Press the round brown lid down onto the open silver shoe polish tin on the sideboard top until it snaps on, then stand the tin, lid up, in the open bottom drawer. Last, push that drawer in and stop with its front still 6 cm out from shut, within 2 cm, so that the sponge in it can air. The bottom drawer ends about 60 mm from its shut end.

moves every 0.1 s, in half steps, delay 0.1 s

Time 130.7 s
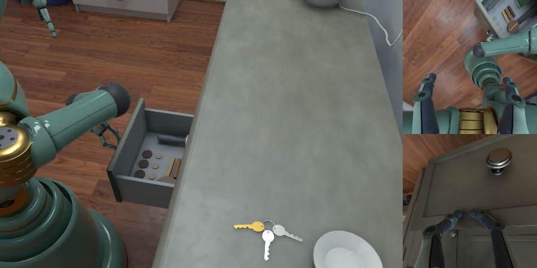C548 R439705424564571470542500591004t500486597i500501596e449637403 L403614447500600500557500418083t500550596i500451597e360601481

R570502487t500505500
R578500483t500505500e535482475
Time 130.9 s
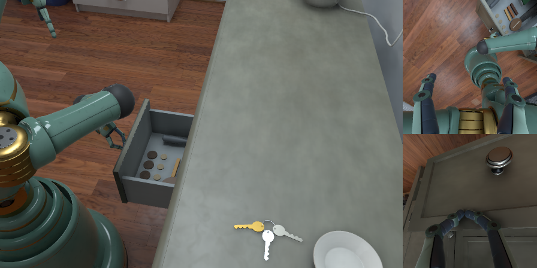C548 R445706423563571470542500591000t500488597i500498595e453636400 L403614447500600500557500418083t500550596i500451597e360601481

R580500482t500506500
R580498482t500506499
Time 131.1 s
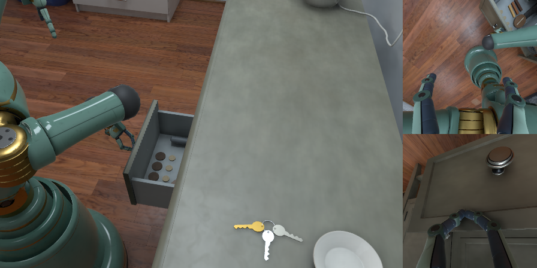C548 R454706422563571470542500591000t500490597i500498595e457634397 L403614447500600500557500418083t500550596i500451597e360601481

R579498484t500507499e535496464
R582496483t500505499e540508453
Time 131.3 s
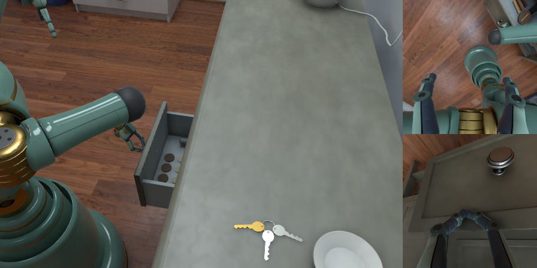C548 R462706420563571470542500591000t500491597i500499595e461633393 L403614447500600500557500418083t500550596i500451597e360601481

R585496482t500508496i500496498e539514449
R586494482t500513493i500488493e532506457
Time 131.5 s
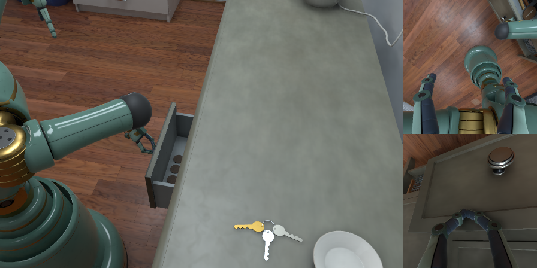C548 R470706418563571470542500591000t500492597i500499595e465634387 L403614447500600500557500418083t500550596i500451597e360601481

R581494485t500516491i500483489e526506461
R570496487e519512467
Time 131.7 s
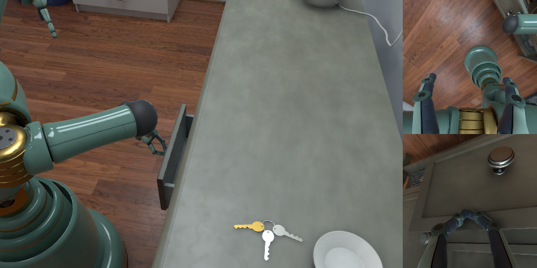C548 R479705417563571470542500591000t500493597i500498594e468635383 L403614447500600500557500418083t500550596i500451597e360601481

R556498488e511510477
R545498490
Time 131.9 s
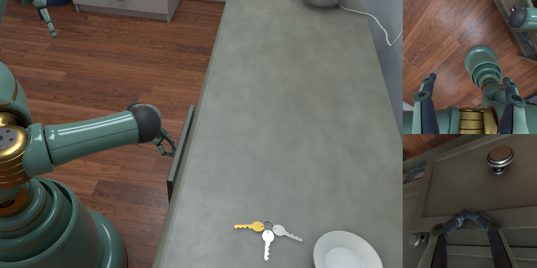C548 R485705416563571470542500591000t500493597i500498594e469636380 L403614447500600500557500418083t500550596i500451597e360601481

R538500491501500498500
R524500492
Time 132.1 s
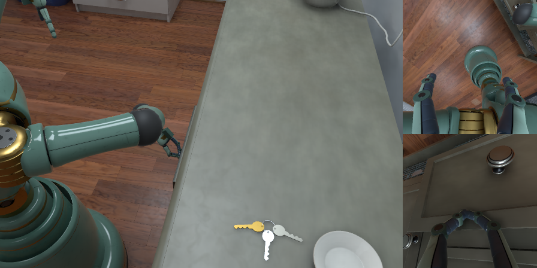C548 R489705415564571470542500591000t500493597i500498594e470635379 L403614447500600500557500418083t500550596i500451597e360601481

hold
hold
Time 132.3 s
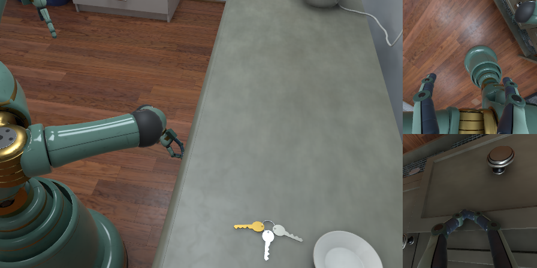C548 R490706415564571470542500591000t500493597i500498594e470636379 L403614447500600500557500418083t500550596i500451597e360601481

R503498497
R501496496i500485490
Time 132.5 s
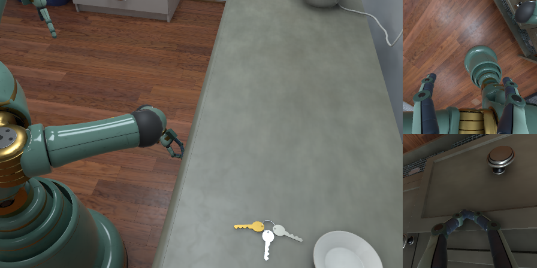C548 R490706415564571470542500591000t500493597i500498594e470636379 L403614447500600500557500418083t500550596i500451597e360601481

R490492498t500511494i500491494
R473486502t500503498i500502500
